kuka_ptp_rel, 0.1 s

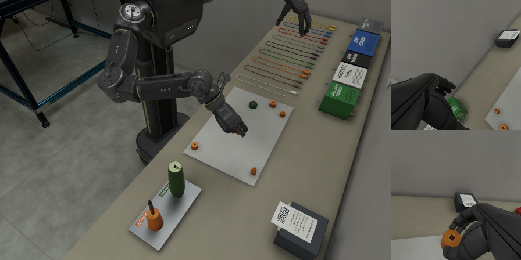R joints 65 51 -56 93 58 -62 64, 642 -234 184, 15 45 -88, 95 -30 1, 27, tips 12 18 104, 20 57 105, 5 58 105, -9 36 47, -18 35 42. L joints 134 31 -112 93 95 -71 60, 565 108 371, 0 0 -100, -100 0 0, 81, tips 13 10 103, 18 -89 104, 3 -90 105, -11 -90 102, -24 -88 86. Torso joints 731. Base. Camera 951 -752 828, -47 47 -75, 71 70 0

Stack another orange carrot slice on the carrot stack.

R: PTP_REL {A1 0.13, A2 1.91, A3 0.60, A4 -0.21, A5 -0.59, A6 -0.96, A7 1.55}
R: GRIP(12.0)
